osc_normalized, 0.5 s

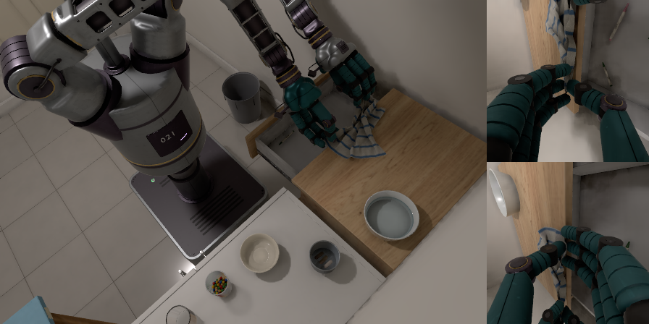R 502 424 166, 72 1 -69, -69 0 -72, 0, tips 0 -19 232, 37 -1 232, 0 9 236, -37 -2 232. L 487 617 203, 81 0 -58, -58 0 -81, 0, tips 0 10 230, 37 -6 232, 0 -17 236, -37 -6 232. Camera 924 -134 1220, -46 22 -86, 65 74 -15

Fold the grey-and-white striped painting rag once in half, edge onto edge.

[-0.042, -0.030, 0.331, 0.000, 0.000, 0.000, 1.00, 0.000, 0.000, 0.000, 0.000, 0.000, 0.000, 0.000, 0.000, 0.000, 0.000, 0.000, 0.000, -0.004, 0.028, 0.223, 0.007, 0.074, -0.010, 1.00, 0.000, -0.008, 0.002, 0.000, 0.000, 0.000, 0.000, 0.000, 0.000, 0.000, 0.000, 0.000]
